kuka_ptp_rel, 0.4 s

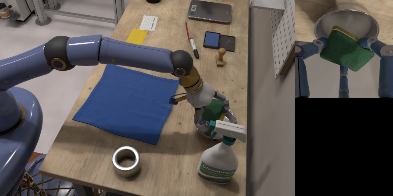R joints 79 56 -1 43 0 50 -62, 195 -743 989, 9 -51 -86, 94 -25 25, 64, tips 0 -41 147, 34 20 147, -34 19 146. Torso joints 505. Camera -402 -661 1723, 63 15 -76, 24 -97 1

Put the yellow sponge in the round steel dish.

PTP_REL {A1 -0.13, A2 3.57, A3 0.14, A4 -1.47, A5 0.17, A6 -2.45, A7 0.24}
GRIP(50.5)
SET_thumb({thumb_x 0.0, thumb_y -0.9, thumb_z 1.0})
SET_index({index_x 1.1, index_y 0.3, index_z 0.0})
SET_middle({middle_x -0.9, middle_y 0.5, middle_z 0.5})
